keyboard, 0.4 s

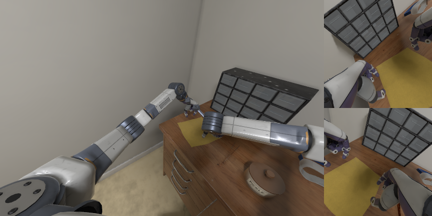R 250 476 378, -10 98 18, 87 0 49, 24, tips 15 20 124, 15 74 125, 6 43 74, -10 40 66, -22 39 59. L 190 476 539, 4 100 -9, -95 1 -31, 24, tips 15 -19 124, 15 -74 125, 6 -43 74, -10 -40 66, -21 -39 60. Base. Camera 1456, 0 61 79, 100 0 0

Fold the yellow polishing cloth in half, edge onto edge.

R> f2 x1 L> d5 f2 w1 e1 x1
